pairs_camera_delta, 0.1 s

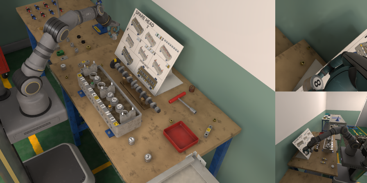R -134 -325 1666, -2 70 72, 84 -38 39, 15, tips 13 20 104, 13 57 105, 5 38 53. Base. Camera 1101, 2 -70 -72

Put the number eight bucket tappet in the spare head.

position x=+9 y=+15 z=-71 rotation rx=-0.2 ry=-0.1 rz=+0.1 grip=-14 thumb thumb_x=+2 thumb_y=+16 thumb_z=-4 index index_x=+2 index_y=-15 index_z=-4 middle middle_x=+0 middle_y=+0 middle_z=+0 | base forward=+0 left=+0 turn_left=+0.0
